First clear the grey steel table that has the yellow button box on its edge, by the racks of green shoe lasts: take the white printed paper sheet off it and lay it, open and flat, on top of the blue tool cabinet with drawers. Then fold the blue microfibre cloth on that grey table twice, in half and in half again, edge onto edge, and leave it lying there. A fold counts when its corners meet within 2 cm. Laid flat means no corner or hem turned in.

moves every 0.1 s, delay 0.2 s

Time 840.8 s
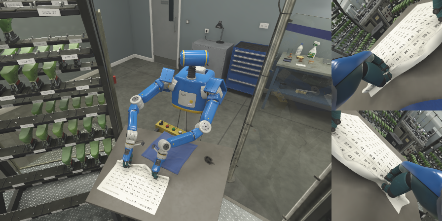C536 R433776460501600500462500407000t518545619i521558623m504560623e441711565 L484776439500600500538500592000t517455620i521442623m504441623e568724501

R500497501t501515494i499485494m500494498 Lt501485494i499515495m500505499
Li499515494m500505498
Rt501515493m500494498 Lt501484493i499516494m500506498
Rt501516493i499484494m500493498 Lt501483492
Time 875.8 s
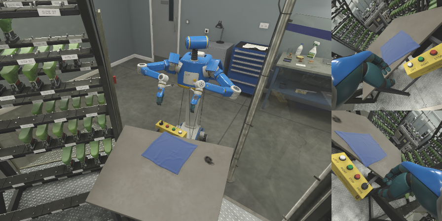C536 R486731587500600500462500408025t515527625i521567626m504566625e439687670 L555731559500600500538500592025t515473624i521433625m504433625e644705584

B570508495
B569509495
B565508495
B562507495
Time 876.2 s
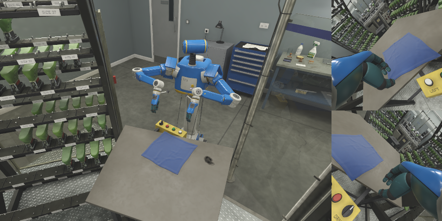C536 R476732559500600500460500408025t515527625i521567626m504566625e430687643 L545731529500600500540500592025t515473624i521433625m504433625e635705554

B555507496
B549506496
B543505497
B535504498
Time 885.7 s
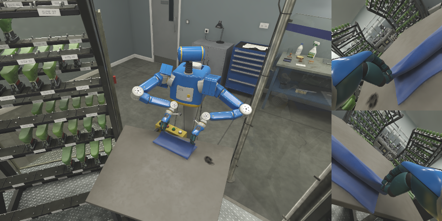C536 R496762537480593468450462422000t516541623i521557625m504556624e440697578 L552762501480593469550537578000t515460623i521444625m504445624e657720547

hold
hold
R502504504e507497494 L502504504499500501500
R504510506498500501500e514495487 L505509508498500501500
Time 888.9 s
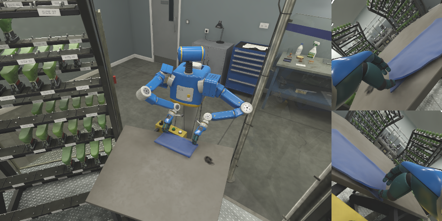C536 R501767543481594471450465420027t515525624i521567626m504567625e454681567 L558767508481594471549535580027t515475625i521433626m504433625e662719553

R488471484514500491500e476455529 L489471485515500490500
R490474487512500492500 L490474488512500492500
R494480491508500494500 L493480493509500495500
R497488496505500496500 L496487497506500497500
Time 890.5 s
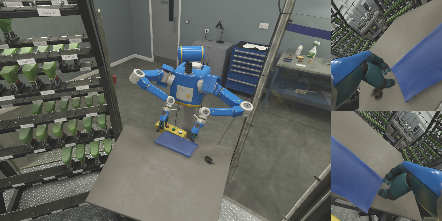C536 R496752536497600496447495415025t516527624i521567626m504567625e443660581 L554752501497600496553505585025t515474625i521433626m504433625e652707535

R482498499501498500500 L490498504500507500500i500501500
R468497498501497500500 L483497506500512499500
R458496497501496499500 L477497508500516499500
R452495497500495499500 L473496509500518499500
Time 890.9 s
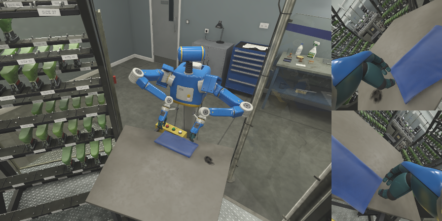C536 R492751535497600496449496414025t516527624i521567626m504567625e441659583 L552752502497600496558505581025t515474625i521433626m504433625e651707535

R449495496500495499500 L472496510501519499500t500499500m500501500
R449495496501494500500 L473496510501519499500
R450495495501494500500e484495538 L474497509500519499500
R451495495501495500500 L474497509500519500500
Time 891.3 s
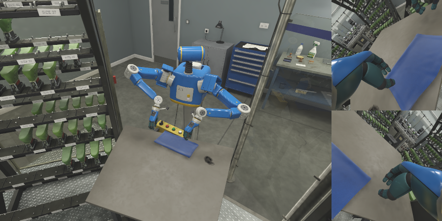C536 R470750533499600498456497410025t516527624i521567626m504567625e428658603 L540751506498600498578503562024t515473625i521434626m504434625e643709529

R450495495501495499500 L474497509501519500500t500499500
R450495495501495499500 L474497509501519499500
R450495495500495500500 L473497510501520499500
R455495496500495500500 L473498510500519499500
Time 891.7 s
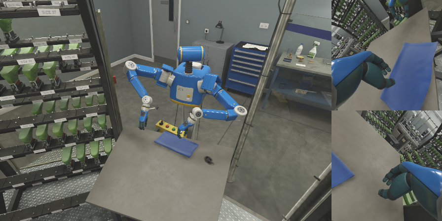C536 R451749531500600499462499407025t516527624i521567626m504567625e423656617 L530750509499600499592501539023t515472625i521434626m504434625e635710524

R459495496500495500500 L473500511500519500500i500501500
R467495496500496500500 L474502512500519500500
R472496497500497500500 L475505513501520500500
R481497498501498500500 L475508515500519500500
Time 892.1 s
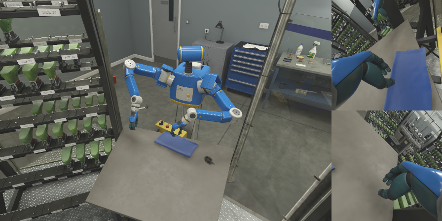C536 R435747530500600499468499405025t516527624i521567626m504567625e422657622 L520750513500600499599500517023t515472625i521434626m504434625e628712521

R488498500e498504502 L475511516500519500500
R495498500e497506502 L475513518500519500500
Re497506502 L475514518500519500500
R500498501 L474515519500519500500
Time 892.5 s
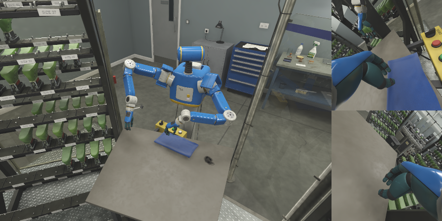C536 R428747529500600500470501404025t516527624i521567626m504567625e422657624 L509754519500600500599500490022t515472625i521435626m504434625e616715518

L475516519500519500500
L476515518500518501500
L478514516500517501500
L483510513500513500500
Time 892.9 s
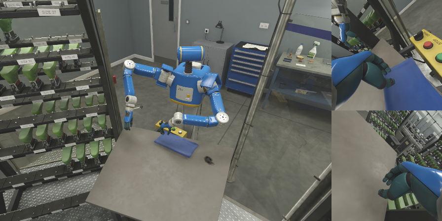C536 R427747529500600500470500405025t516527624i521567626m504567625e421658625 L499761526500600500593500464022t515472625i521435626m504434625e604718517

L489506509500509500500
L496502505
hold
hold
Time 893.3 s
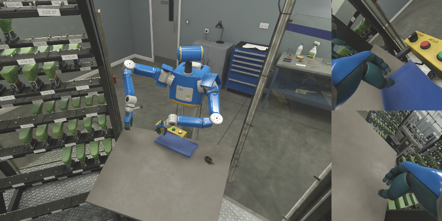C536 R427747529500600500470500405025t516527624i521567626m504567625e421658625 L492765530500600500586500449022t515472625i521435626m504434625e594721518

hold
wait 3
R503498500 L502498500
hold
R503498500
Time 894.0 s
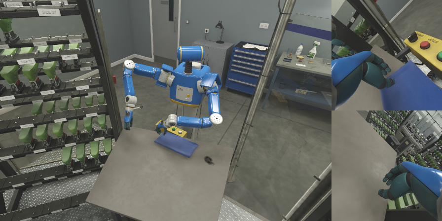C536 R427747529500600500470500405025t516527624i521567626m504567625e421658625 L492766531500600500586500449022t515472625i521435626m504434625e593721518

L502499500
hold
hold
L502507500
L503516500
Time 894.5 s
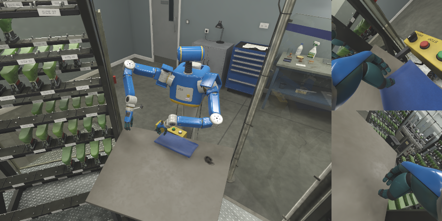C536 R428747529500600500470500405025t516527624i521567626m504567625e421658624 L492765530500600500586500449022t515472625i521435626m504434625e594721518

L503521500
L503521499
L502518500
L502513501
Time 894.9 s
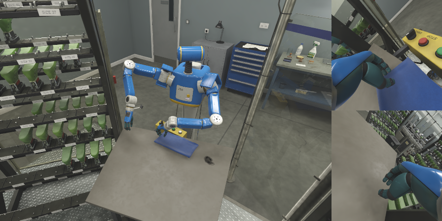C536 R428747529500600500470500405025t516527624i521567626m504567625e421658624 L493772530500600500586500449022t515472625i521435626m504434625e594725519

L502507501
L502507500t500495500i500503500m500504501
L502507500500501499500
Lt500498499i500501499m500499500
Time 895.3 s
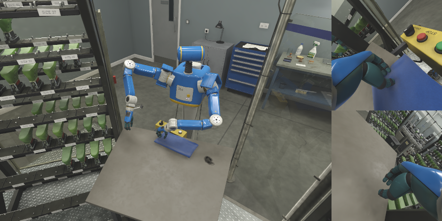C536 R428746529500600500470500405025t516527624i521567626m504567625e421658624 L493775530499600500586501449022t515472625i521436625m504435625e594726520

Lt501491497i500506498m500502499
Lt502484495i500510497m500504498
Lt502480494i500512497m500506499
L502505500
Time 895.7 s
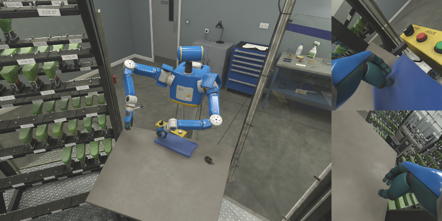C536 R428747529500600500470500405025t516527624i521567626m504567625e421658624 L493775530499600500585500448015t515468624i521439624m504438624e594726520

hold
Li499509497
Lt501486495m500503499
hold
Li500509497
Lm501504499
hold
L504501499t501487495m500503499
L508494497t501488496i499508498m500502500
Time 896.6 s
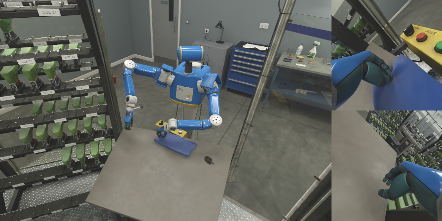C536 R428747529500600500470500405025t516527624i521567626m504567625e421658624 L493775530499600500585501448003t516461623i521444624m504442623e594726520

L511486495t501489497
L512478494i499508497e510487493
L514473494m500503499
L515472493
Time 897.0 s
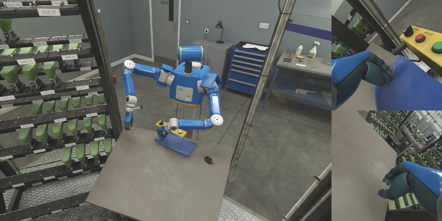C536 R427747529500600500470500405025t516527624i521567626m504567625e421658624 L495772528500600500585500448002t516460623i521444625m504442624e596725519

L517472492501500501500
L519473490501500502500
L523474488502500502500
L526475486502500503500i499508497
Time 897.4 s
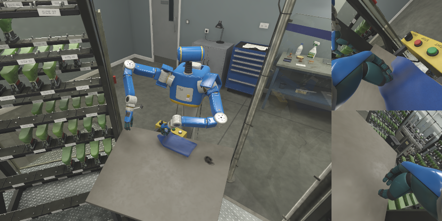C536 R428747529500600500470500405025t516527624i521567626m504567625e421659625 L502760525499600501586501448002t516460623i521444625m504443624e603718517

L531477483503500504500
L534480482503500505500
L536484480504500506500
L538489478504500508500
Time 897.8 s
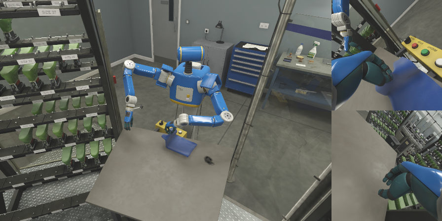C536 R428747529500600500470500405025t516527624i521567626m504567625e421659625 L513751518494600504585508448002t515460623i521443625m504443624e614716517

L538498478505500509500
L538507479506500509500e530508516
L536515480507500510500e525511517
L534520480506500510500t501491497
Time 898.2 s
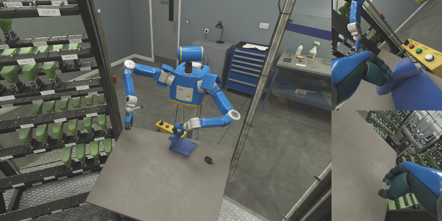C536 R428747529500600500470500405025t516527624i521567626m504567625e421659625 L525750510483598510584519449001t515460623i521443625m504443624e625716521

L530521483505500509500
L523517488504500507500
L514510493503500505500
L507504497
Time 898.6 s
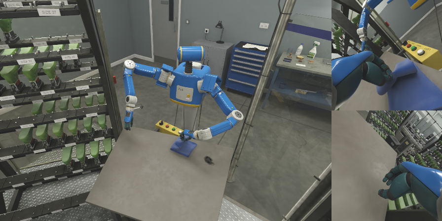C536 R428747529500600500470500405025t516527624i521567626m504567625e421658624 L538757503471594518580534451001t515460623i521443625m504443624e634722528

hold
hold
hold
hold
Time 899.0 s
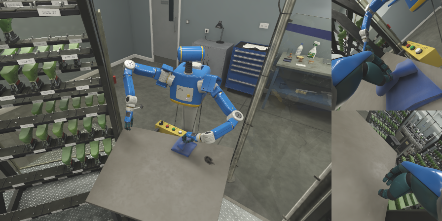C536 R428747529500600500470500405025t516527624i521567626m504567625e421658624 L540759501468593520579538452001t515460623i521443625m504443624e635724530

hold
L500499502
hold
hold
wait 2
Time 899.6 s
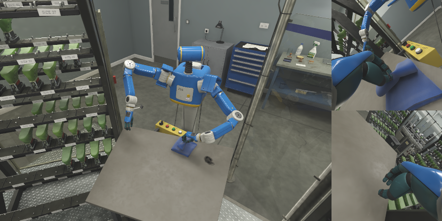C536 R428747529500600500470500405025t516527624i521567626m504567625e421658624 L540759502468593520579538452001t515460623i521443625m504443624e635724530

L503504499500500501500
L506509496501500502500
L510514494502500502500
L511516493502500502500
L511517494501500502500
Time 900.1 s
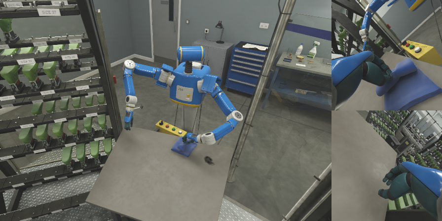C536 R428747529500600500470500405025t516527624i521567626m504567625e421658624 L541762501466592520579539453001t515460623i521443625m504443624e635725530

L509516495500500502500
L507513497500500501500
L505510498
L503506500
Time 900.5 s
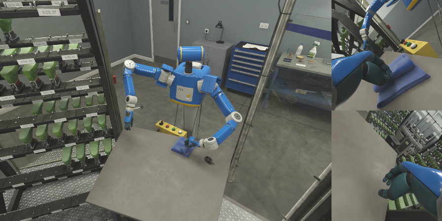C536 R428747528500600500470500405025t516527624i521567626m504567625e421658624 L545769498464591522578542453001t515460623i521443625m504443624e635728532

hold
Lt501496498i500504498m500499500
Lt500506500i500496500m500494501
Lt500513501i501491500m500491501
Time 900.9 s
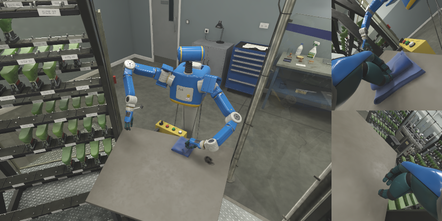C536 R428747529500600500470500405025t516527624i521567626m504567625e421658624 L546771498464591522578542453002t515460623i521443625m504443624e634730533

Lt500513501i500490500m500491501
Li500493501m500493501
Lt500503501i500497501m500497501
Lm500500501
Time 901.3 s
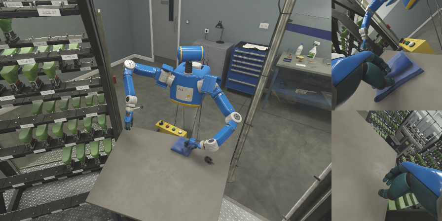C536 R428747529500600500470500405025t516527624i521567626m504567625e421658624 L546771498464591522578542453023t515472624i521434625m504434625e634730533

Li500501500m500501500
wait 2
L504492498
L508485496500499500500t500501500i500499500m500499500
L510477495499495497500e513484498
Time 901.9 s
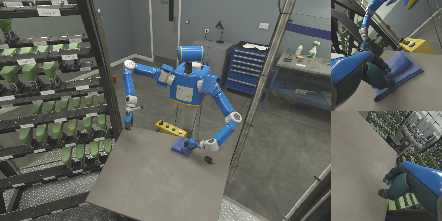C536 R428747529500600500470500405025t516527624i521567626m504567625e421658624 L546771498464591522578542453025t515473625i521433626m504433626e634730533

L509475497499490494500t500502500i500497500m500497500
L507472498498486492500m500498500
L505473499498484491500t500503500i500497500m500497500
L504474500498483491500
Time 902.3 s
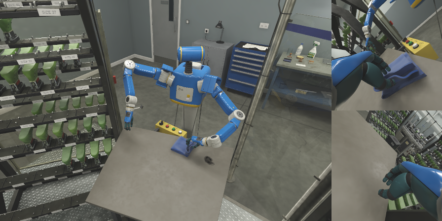C536 R428747528500600500470501405025t516527624i521567626m504567625e421658624 L549763495467593518584537460029t515475625i521431626m504431626e639724532

L503474500497483491500t500503500i500497500m500497500
L503474500497483490500i500498500
L503474499498483490500t500503500i500498500m500498500
L503475499498483491500
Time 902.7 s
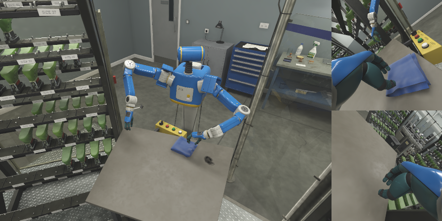C536 R428747529500600500470500405025t516527624i521567626m504567625e421658624 L551752494479597506596522483035t515478625i521428626m504428626e649711534

L503476500498485492500i500498500m500498500e507469499
L502481500498488494500e504476499
L502487500499492496500
L501493501500495498500
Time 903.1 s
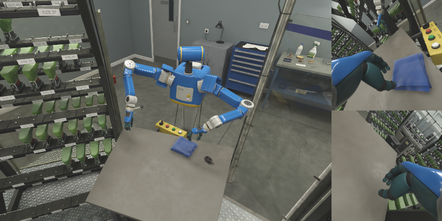C536 R428747529500600500470500405025t516527624i521567626m504567625e421658624 L553744493488599501599512501039t515480625i521426626m504426626e652702534

hold
L500498501
hold
hold
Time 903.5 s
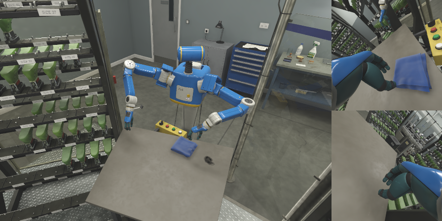C536 R428747528500600500470500405025t516527624i521567626m504567625e421658624 L553742493491600500599509507040t515480625i521425626m504425626e652698534

hold
hold
hold
hold
